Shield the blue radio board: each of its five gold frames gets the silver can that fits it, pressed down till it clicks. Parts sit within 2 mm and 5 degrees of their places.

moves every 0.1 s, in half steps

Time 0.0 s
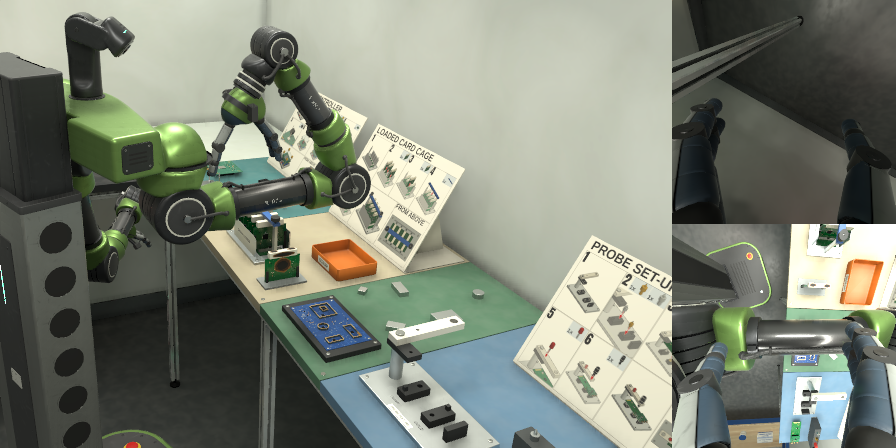C524 R458612585502599513582491557126t500426646i512574647m488574647e509629608 L344762770499588548430533437126t500575645i512426647m488426647e350719669

R499500497 L498498499t500499500i500501500m500501500
L500502496501496498500t500491500i500509500m500509500
L502508492503490493500t500488500i500512500m500512500
L504514487506482487500t500489500i500511500m500511500
L506518483507474481500t500489500i500511500m500511500
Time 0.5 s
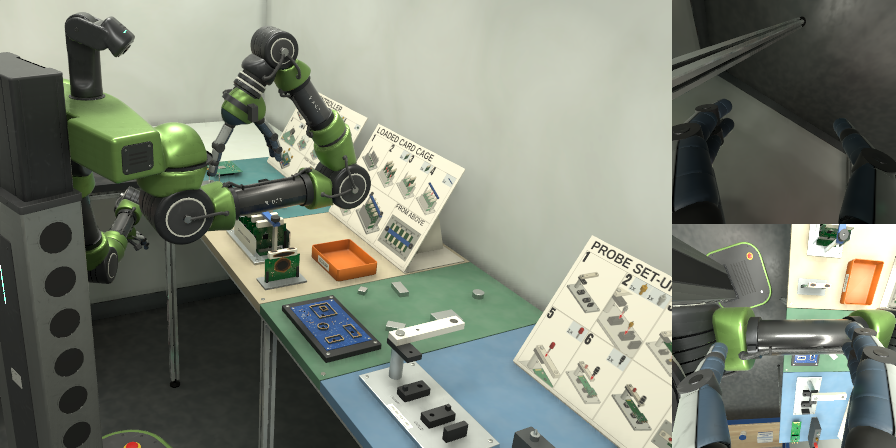C524 R458612585502599513582491557126t500426646i512574647m488574647e509629608 L345763769499587549434536434109t500564646i512437647m488437647e350719668

L506522478509466478500t500496500i500500499m500500499
L507524477510460476500t500492501i500506501m500506501
L505524476508458475500t500497500i500503500m500503500
L502520477507458477500t500497500i500505500m500505500
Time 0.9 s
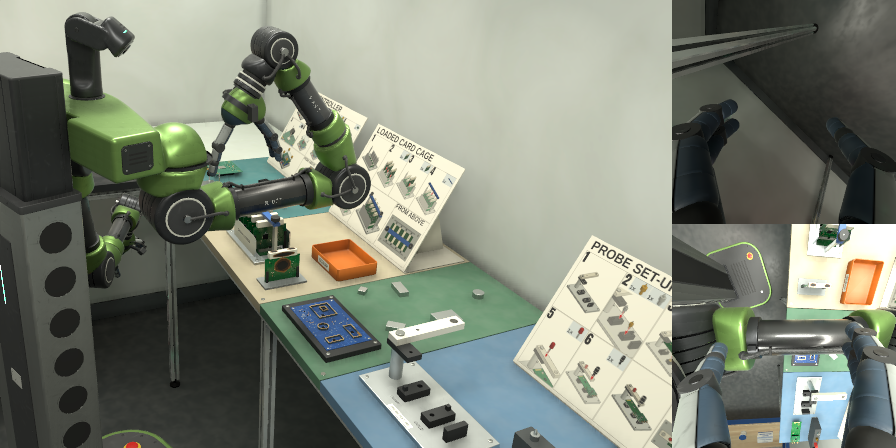C524 R458612585502599513582491557126t500426646i512574647m488574647e509629608 L346766766500585553452546426098t500557646i512442647m488442647e349720663

L501514476507456477500t500498499i500503499m500503499
L498510477507456477500t500497500i500502500m500502500
L497506479506456478500t500486500i500510501m500510501
L494504479506456478500t500496500i500504500m500504500
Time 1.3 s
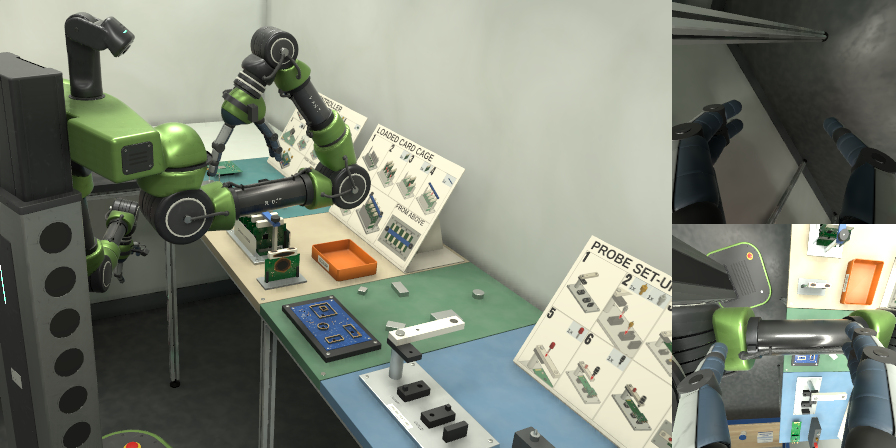C524 R458612585502599513582491557126t500426646i512574647m488574647e509629608 L346769762497583556482555418087t500552646i512448647m488448647e348721659

L494500479506454478500t500502500i500499500m500499500
L494496481506454478500i500496499m500496499
L492492480503454479500
L491488482503454479500
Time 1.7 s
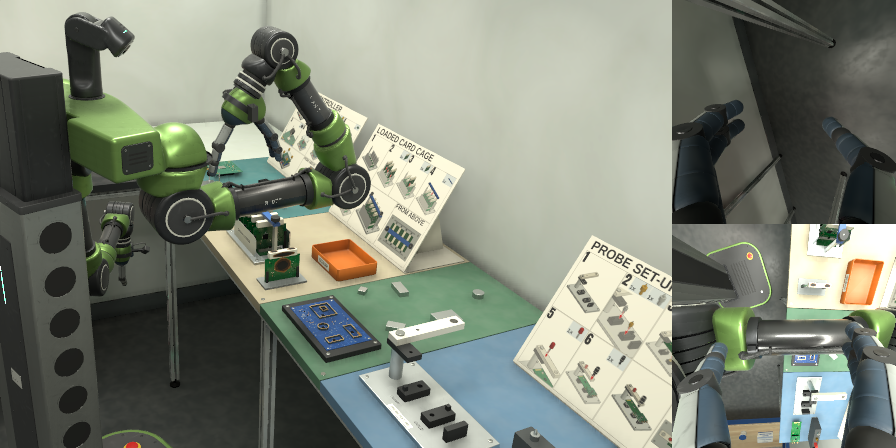C524 R458612585502599513582491557126t500426646i512574647m488574647e509629608 L345769759491582557511558419088t500553646i512448647m488448647e348722655

L489484481502454481500
L490482484502454481500
L490478484502454481500
L491476487503454479500
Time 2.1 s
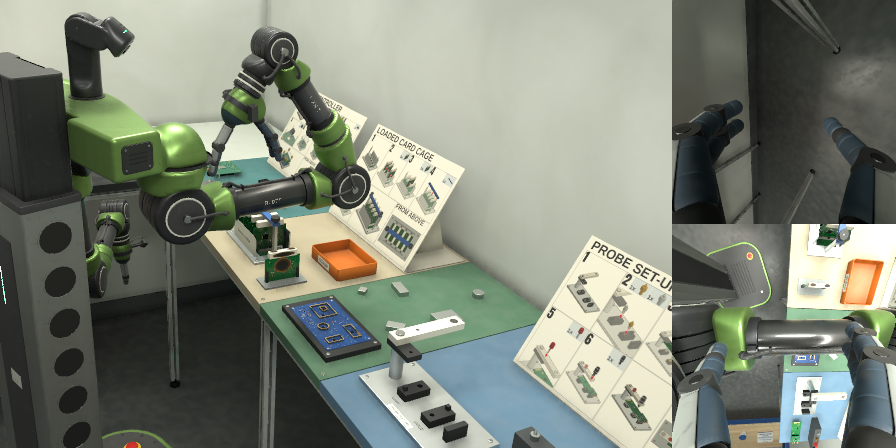C524 R458612585502599513582491557126t500426646i512574647m488574647e509629608 L343766756485582555538556426089t500553646i512447646m488447646e347723653

L488472488503454479500
L488468488503454479500
L488464488501454480500
L488462488501454480500
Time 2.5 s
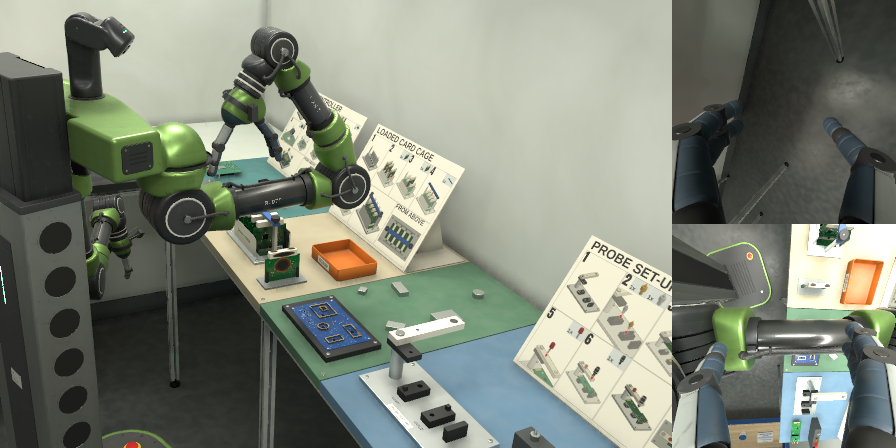C524 R458612585502599513582491557126t500426646i512574647m488574647e509629608 L341761754480583552562551441089t500553646i512447646m488447646e347723651

L487458489502454479500
L487456489503454479500
L487450489503456479500
L487446489503456479500
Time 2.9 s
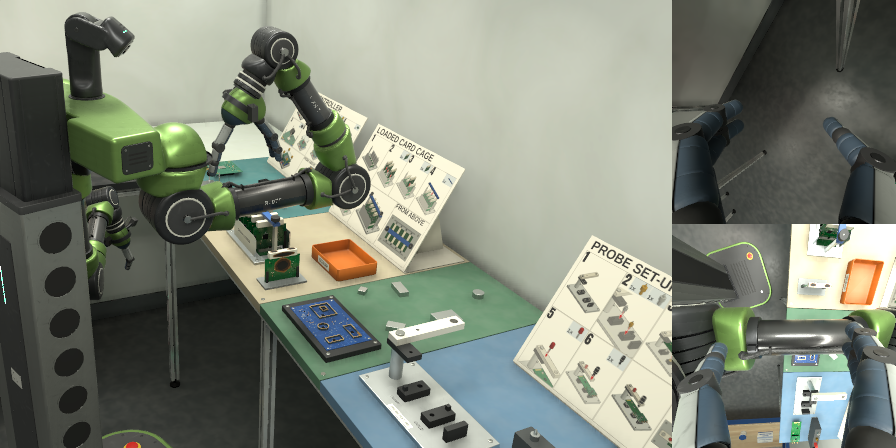C524 R458612585502599513582491557126t500426646i512574647m488574647e509629608 L339754752477585547581543461089t500553646i512447646m488447646e347723651

L486440491503456479500
L486436491504454478500
L485430490504454478500
L485426490504456478500
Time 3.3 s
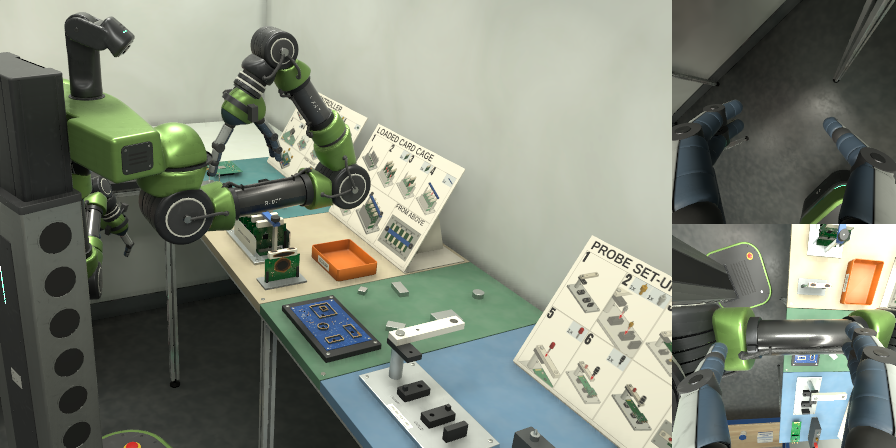C524 R458612585502599513582491557126t500426646i512574647m488574647e509629608 L337744751476587542593533485089t500553646i512447646m488447646e346723652

L485422490505456476500
L486418489505456476500
L486414487508456475500
L487408485508458475500
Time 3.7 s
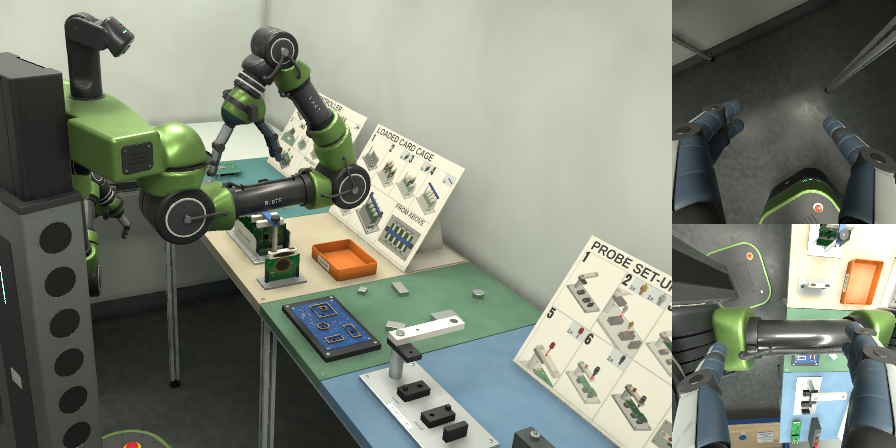C524 R458612585502599513582491557126t500426646i512574647m488574647e509629608 L335730749478589539598519510089t500553646i512447646m488447646e345722654

L490406484510460476500
L493408483509464478500
L494420484510468480500
L495436487508476484500
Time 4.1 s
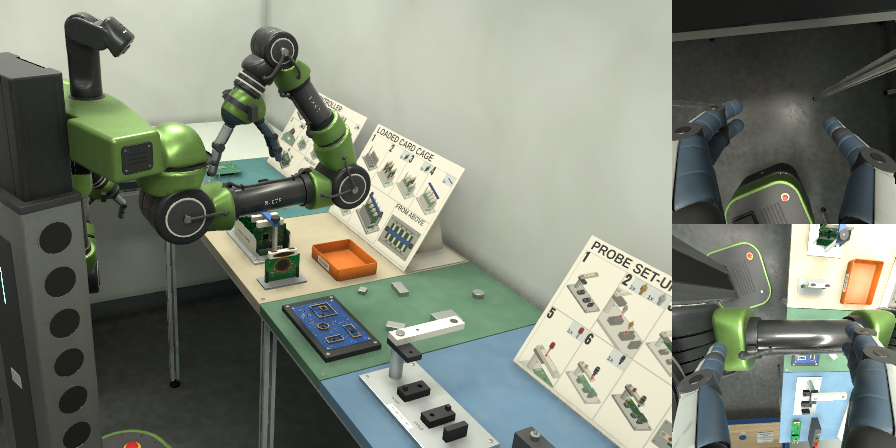C524 R458612585502599513582491557126t500426646i512574647m488574647e509629608 L334715747482590540595505532089t500553646i512447646m488447646e343722657

L495458491505484489500
L496476494
L497490496501496498500
hold
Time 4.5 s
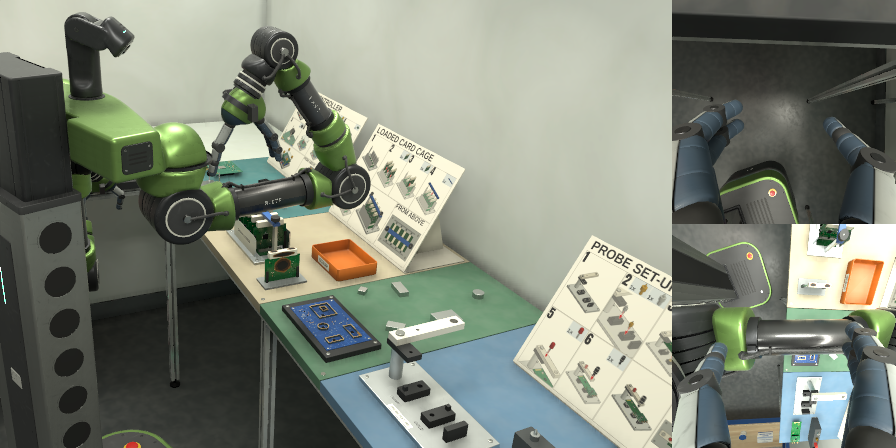C524 R458612585502599513582491557126t500426646i512574647m488574647e509629608 L333710746483590540592500539089t500553646i512447646m488447646e342721658

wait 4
L499498497
hold
hold
hold
R499496497 L498496499
R499488497e499492502 L498488499e500490500
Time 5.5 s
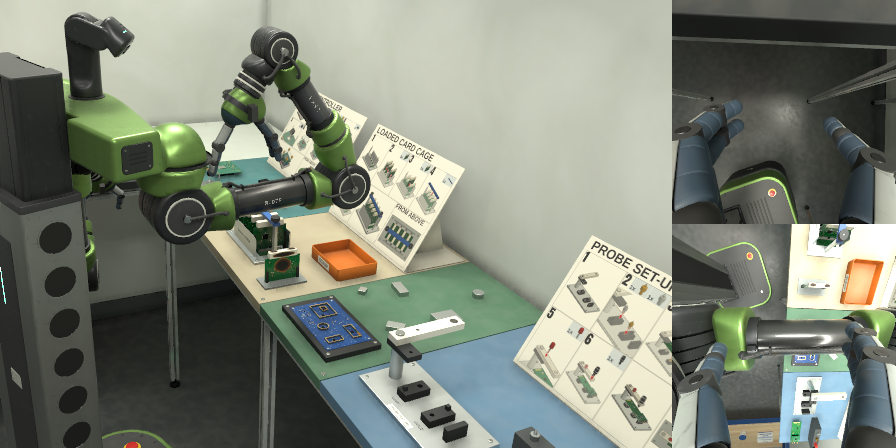C524 R458612585502599513582491557126t500426646i512574647m488574647e509629608 L333710745483590540592500539089t500553646i512447646m488447646e342721658

R499478497e499480502 L498478499e500478500
R499466497e499468502 L499466497e501466498
R497456496e499458502 L499454497e500456500
R497444496e499446502 L499442497e500448504
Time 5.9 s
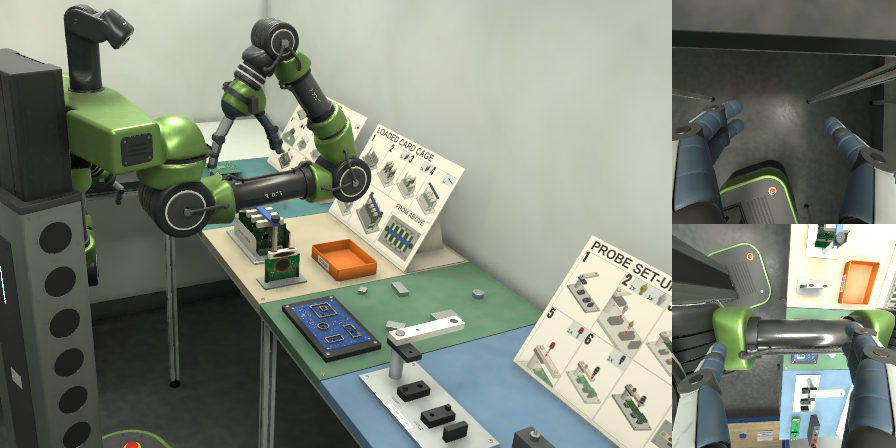C524 R459607585502599513582491557126t500426646i512574647m488574647e509624608 L333705745483590540592500539089t500553646i512447646m488447646e342717659

R498434499e499436502 L498432499e497444510
R498436499e499438502 L498436499e499444506
R498440499e499444502 L498442499e501444503
R499442497e500444500 L499442497e501444503
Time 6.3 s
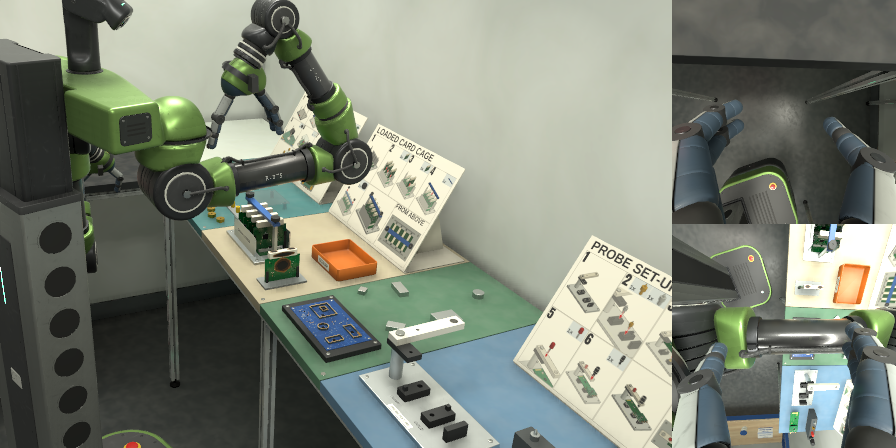C524 R458597585502599513582491557126t500426646i512574647m488574647e509613608 L333696745483590540592500539089t500553646i512447646m488447646e342707660

R499444497e500448500 L501444498e500446500
R499444497e500448500 L501444498e500446500
R499444497e499446502 L498444499e500446500
R499446497e499448502 L498446499e501446498
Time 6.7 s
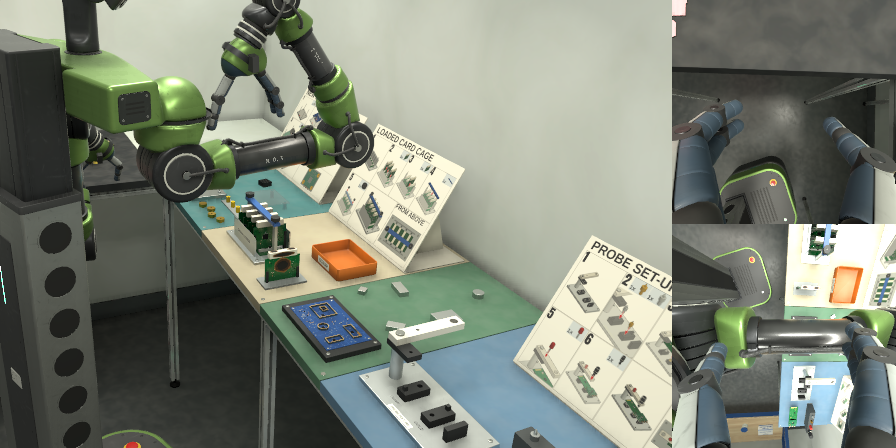C524 R458587585502599513582491557126t500426646i512574647m488574647e509604608 L333685745483590540592500539089t500553646i512447646m488447646e342698660

R497446496e499448502 L498444499e500446500
R497448496e499450502 L499446497e501446498
R499446497e500448500 L499446497e501446498
R499446497e500448500 L499444497e500446500
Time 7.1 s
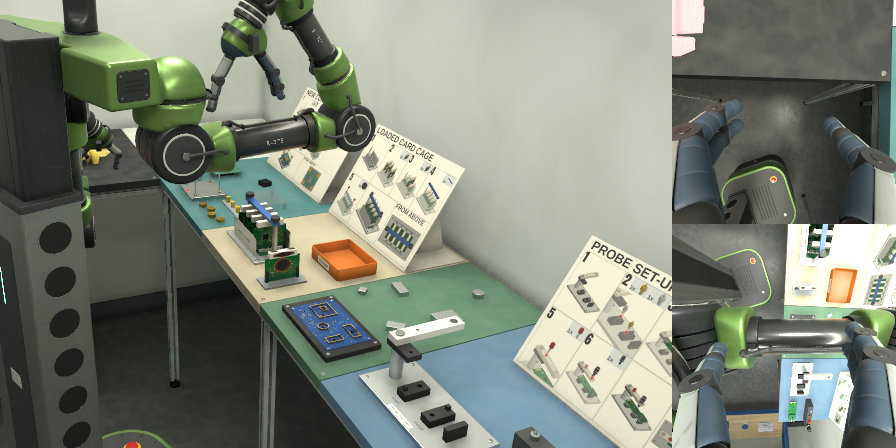C524 R458578585502599513582491557126t500426646i512574647m488574647e509595608 L333676745483590540592500539089t500553646i512447646m488447646e342689660

R499444497e500448500 L498444499e500446500
R499446497e499448502 L498444499e500446500
R497444496e499446502 L498444499e500446500
R497444496e499446502 L499444497e502446501
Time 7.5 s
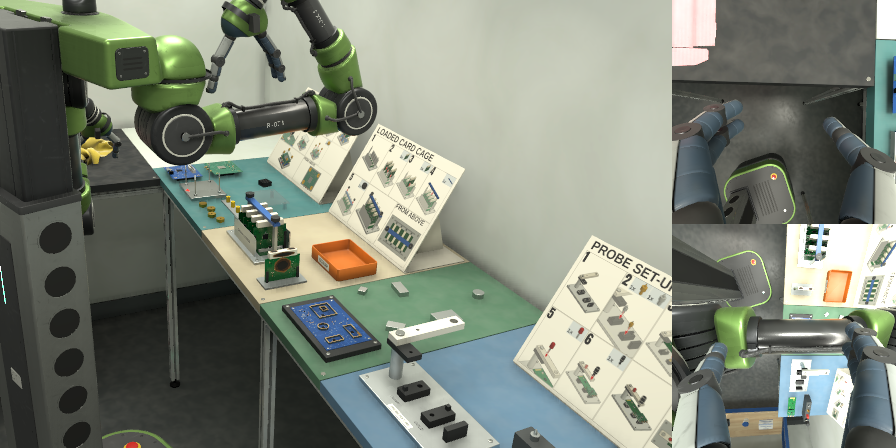C524 R459569585502599513582491557126t500426646i512574647m488574647e509586608 L333667745483590540592500539089t500553646i512447646m488447646e342680660

R497446496e499448502 L501444498e500446500
R499446497e499450502 L501446498e501446498
R499446497e499450502 L499446497e501446498
R499450497e499452502 L499450497e502446496
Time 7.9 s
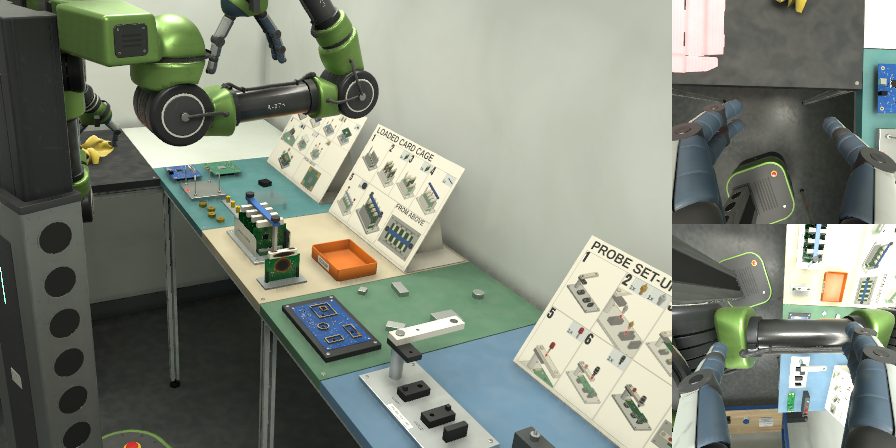C524 R458561585502599513582491557126t500426646i512574647m488574647e509577608 L333659745483590540592500539089t500553646i512447646m488447646e342671660

R499458497e499460502 L498456499e503448490
R499468497e499470502 L498468499e504460491
L499480497e503476495
L499490497
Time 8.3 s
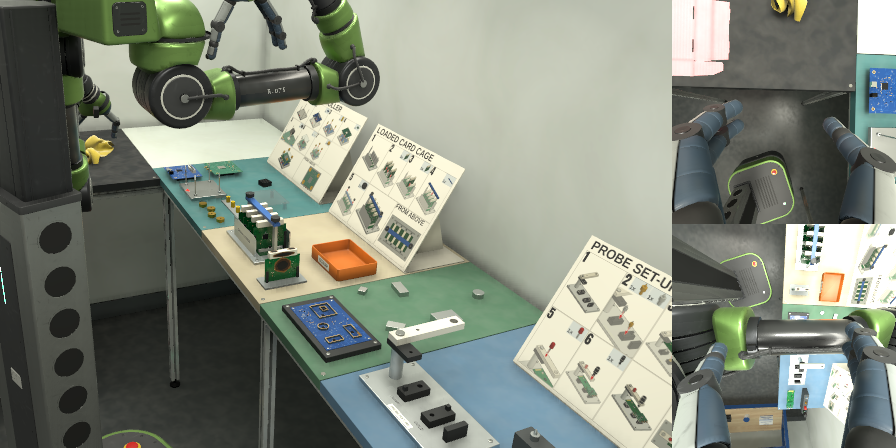C524 R459554585502599513582491557126t500426646i512574647m488574647e509571608 L333653745483590540592500539089t500553646i512447646m488447646e342664658

hold
hold
hold
hold
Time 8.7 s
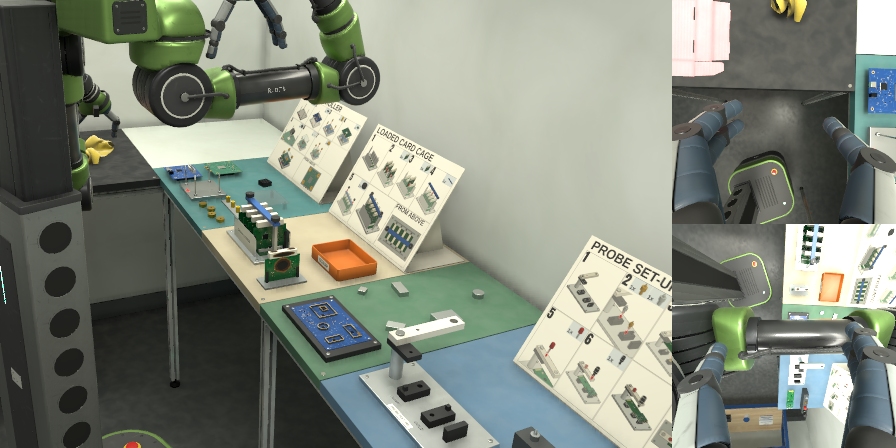C524 R459554585502599513582491557126t500426646i512574647m488574647e509571608 L333652746483590540592500539089t500553646i512447646m488447646e342664658

R497498496 B500498498
B500493495
B500485491
B500478486
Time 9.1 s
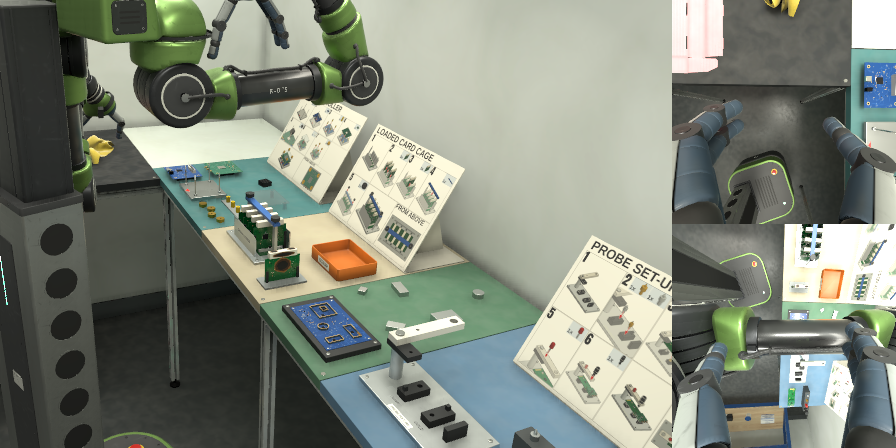C524 R461553581503599513583490555126t500426646i512574647m488574647e512571604 L339653744484590540593500537089t500553646i512447646m488447646e346664657

B499472481
B499466476
B499460472
R497498496 B499454469
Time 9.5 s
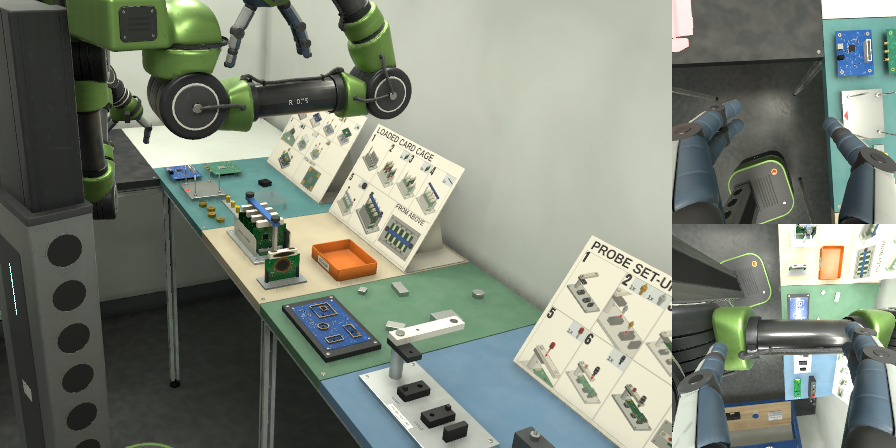C524 R472554562503599513587491549126t500426646i512574647m488574647e523571583 L362652734487590542595500530089t500553646i512447646m488447646e361664648

B499449466
B498445462
B497441459
B497437457
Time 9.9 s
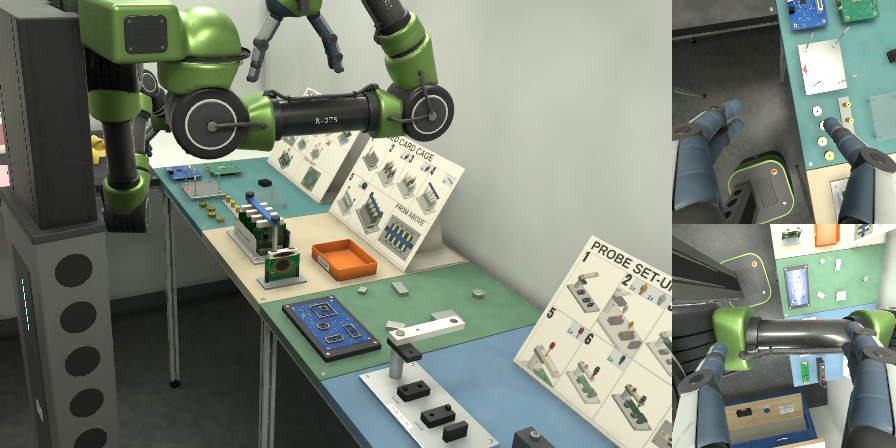C524 R485554532505599512592491538126t500427646i512574647m488574647e537571549 L397652716492590543598500518089t500553646i512447646m488447646e384664631

B498433455
B498431453
B497430452
B497430451
